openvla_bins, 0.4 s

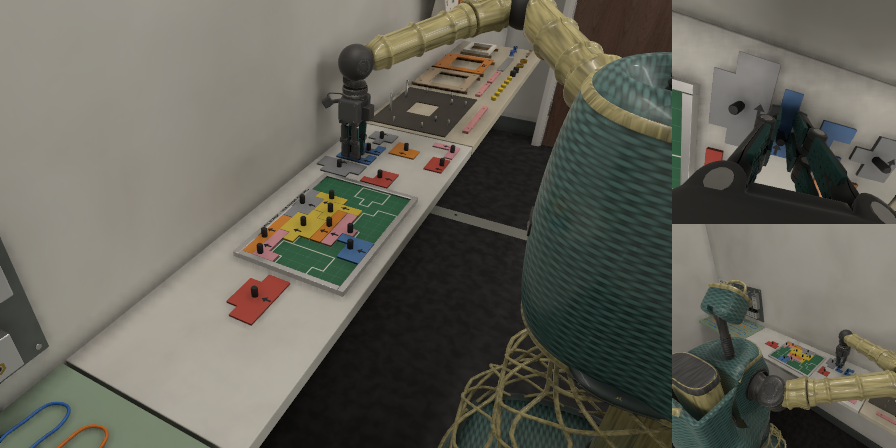R 45 -200 1389, -1 82 57, 48 -49 73, 17. Camera 657, 1 -82 -57

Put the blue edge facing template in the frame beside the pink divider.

128 125 126 128 128 128 15
